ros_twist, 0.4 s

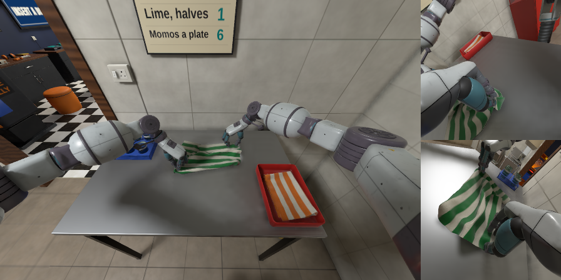R 800 -139 881, 1 -1 -100, -5 100 -1, 29, tips 21 32 154, 30 82 154, 6 81 154. L 605 165 911, 0 0 -100, 27 96 0, 0, tips 21 -45 154, 30 -62 155, 5 -61 154. Base. Head 0 43. Camera 166 0 1501, 73 0 -68, 0 -100 0

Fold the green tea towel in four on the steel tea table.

right_twist: {linear: {x: 0.000, y: 0.000, z: 0.000}, angular: {x: 0.00, y: 0.00, z: 0.00}}
right_gripper: {position: 0.016}
right_thumb: {thumb_x: 0.000, thumb_y: 0.011, thumb_z: -0.002}
right_index: {index_x: 0.000, index_y: -0.015, index_z: 0.000}
right_middle: {middle_x: 0.000, middle_y: -0.015, middle_z: 0.000}
left_twist: {linear: {x: 0.000, y: 0.000, z: 0.000}, angular: {x: 0.00, y: 0.00, z: 0.00}}
left_gripper: {position: 0.000}
left_thumb: {thumb_x: 0.000, thumb_y: 0.000, thumb_z: 0.000}
left_index: {index_x: 0.000, index_y: 0.000, index_z: 0.000}
left_middle: {middle_x: 0.000, middle_y: 0.000, middle_z: 0.000}
cmd_vel: {linear: {x: 0.000, y: 0.000}, angular: {z: 0.000}}
head: {pan: 0.00, tilt: 0.00}
